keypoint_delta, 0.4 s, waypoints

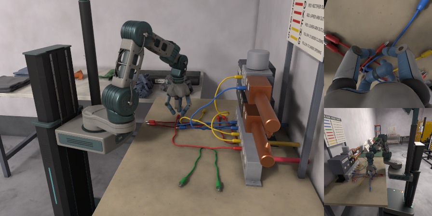R 70 555 1299, 0 100 4, 98 0 -21, 26, tips 0 -22 158, 29 0 157, 0 22 157, 23 0 98. Base. Camera 601, -1 38 93, 100 2 0

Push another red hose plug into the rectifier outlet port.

R500500500508500498492500501t500504500i514500500m500496500r500500501 B500500500
